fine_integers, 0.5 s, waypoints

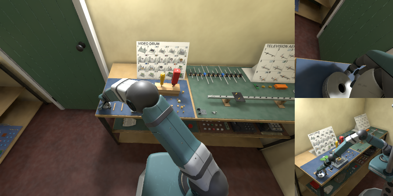R 432 566 13, 0 1 -100, 57 82 1, 47, tips 15 5 123, 15 89 124, 6 43 74. Base. Head 10 53. Camera 13 186 729, 59 11 -80, 18 -98 0
43217,56613,1321,9334,29970,117,4675,1501,452,12284,1523,8925,12370,576,4329,7412,0,0,0,1769,9230

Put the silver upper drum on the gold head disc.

43021,56578,1121,9482,29928,153,3738,1491,1133,11229,1529,8157,11176,652,4337,7461,0,1,0,1740,9226
